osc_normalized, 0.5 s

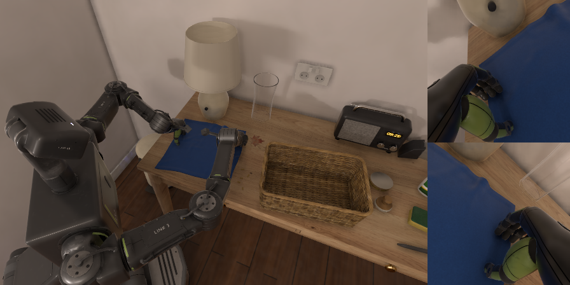R 591 162 17, 3 3 -100, 67 74 4, 49, tips 14 15 124, 21 79 125, 4 79 125, -12 80 122, -27 82 109. L 397 317 17, 3 4 -100, -60 -80 -4, 50, tips 15 -15 124, 21 -79 125, 4 -79 125, -12 -80 122, -28 -81 109. Camera 263 -506 863, 23 64 -73, 93 -36 -3

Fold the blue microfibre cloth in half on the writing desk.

[0.003, 0.000, 0.006, 0.000, 0.000, 0.000, 0.16, 0.000, 0.030, -0.002, 0.000, -0.032, 0.000, 0.000, -0.026, 0.000, 0.000, -0.030, 0.000, 0.000, -0.038, 0.000, 0.000, -0.002, -0.002, 0.000, 0.000, 0.000, 0.17, 0.004, -0.034, -0.002, 0.000, 0.034, -0.001, 0.000, 0.032, 0.005, 0.000, 0.032, 0.000, 0.000, 0.032, 0.000]
